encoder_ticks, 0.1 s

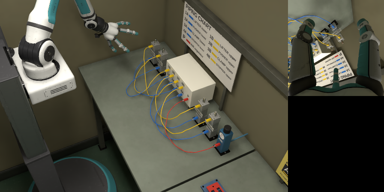R joints -37 38 123 59 -33 -23, 572 245 257, 72 -4 -70, 69 -5 72, 158, tips 0 -90 147, 86 -28 147, 53 73 147, -53 73 147, -85 -27 147. Torso joints 940. Base. Camera -77 -1137 1398, 34 60 -73, 87 -49 0
1622,2477,3448,2719,1669,1788,158,0,-90,147,86,-28,147,53,73,147,-53,73,147,-85,-27,147,940,0,0,2048

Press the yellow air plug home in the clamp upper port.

done
